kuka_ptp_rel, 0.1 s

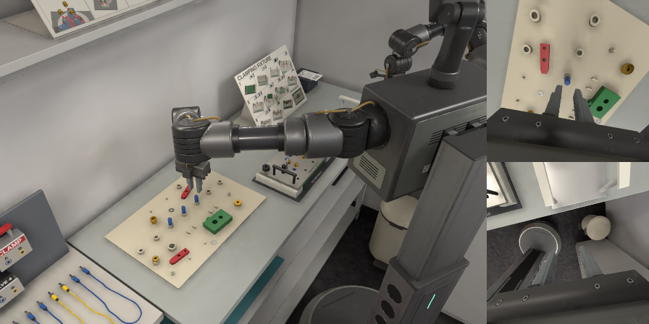R joints 108 37 -116 127 -70 3 -33, 428 -252 200, 0 0 -100, 50 -87 0, 44. L joints 84 69 -104 90 -71 -2 -119, 448 549 91, 0 0 -100, -77 -64 0, 23. Torso joints 853. Base. Camera -552 832 1043, 70 -33 -63, -43 -90 0

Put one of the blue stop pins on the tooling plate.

R: PTP_REL {A1 0.00, A2 -0.02, A3 0.00, A4 -0.07, A5 0.00, A6 0.04, A7 -0.04}
L: PTP_REL {A1 -1.49, A2 -0.65, A3 -0.27, A4 -1.12, A5 1.67, A6 -0.20, A7 -0.45}
